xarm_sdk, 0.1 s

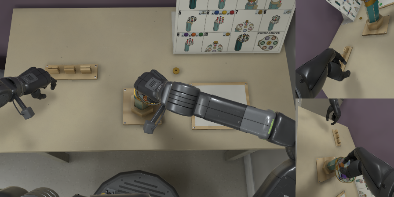R 420 52 213, 8 -2 -100, 45 89 2, 4, tips 17 34 124, 16 61 125, 7 45 63, -11 43 56, -22 42 51. L 379 385 128, 0 1 -100, -90 44 1, 13, tips 15 -27 125, 15 -67 125, 7 -44 74, -10 -40 66, -21 -39 60. Base. Camera 139 -16 1091, 30 7 -95, 25 -97 1
right.set_servo_cartesian([420.3, 52.4, 212.8, 178.9, 4.4, 153.3])
right.set_gripper_position(36)
right.move_thumb(16.6, 33.7, 124.3)
right.move_index(15.8, 60.6, 125.2)
right.move_middle(6.7, 45.1, 62.8)
right.move_ring(-10.5, 42.8, 55.9)
right.move_little(-21.7, 41.6, 50.7)
left.set_servo_cartesian([378.9, 384.9, 128.5, 179.7, 0.6, -116.3])
left.set_gripper_position(115)
left.move_thumb(15.3, -27.2, 124.6)
left.move_index(15.4, -66.5, 125.1)
left.move_middle(6.6, -43.8, 74.2)
left.move_ring(-9.8, -40.0, 66.1)
left.move_little(-20.9, -38.7, 59.9)
base.move(0.0, 0.0, 0.0)

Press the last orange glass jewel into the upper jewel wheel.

right.set_servo_cartesian([420.0, 52.4, 213.1, 179.1, 4.3, 153.3])
right.set_gripper_position(3)
right.move_thumb(18.4, 46.8, 120.2)
right.move_index(17.6, 49.0, 121.3)
right.move_ring(-10.3, 42.7, 55.9)
right.move_little(-21.3, 41.6, 50.6)
left.set_servo_cartesian([379.1, 384.9, 128.4, 179.6, 0.6, -116.3])
left.set_gripper_position(114)
left.move_index(15.4, -66.0, 125.0)
left.move_middle(6.6, -43.9, 74.3)
left.move_ring(-9.8, -40.1, 65.8)
left.move_little(-21.2, -39.1, 59.5)
